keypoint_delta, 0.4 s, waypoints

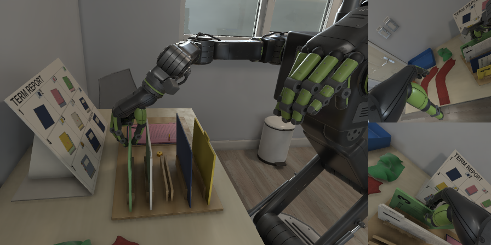R -117 322 563, -1 100 0, -98 -1 -18, 6, tips 15 37 125, 24 56 126, 6 58 125, -10 40 66, -22 39 60. L 198 124 347, 0 100 0, 92 0 39, 96, tips 15 12 123, 21 -106 124, 4 -106 125, -13 -107 122, -28 -104 102. Base. Camera 466, 3 43 90, 100 -6 0

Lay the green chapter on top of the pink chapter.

R500498499494499500505499502t500500500i500498500m500493500r500500500l500500499 L500500500500500500500500500 B500500500
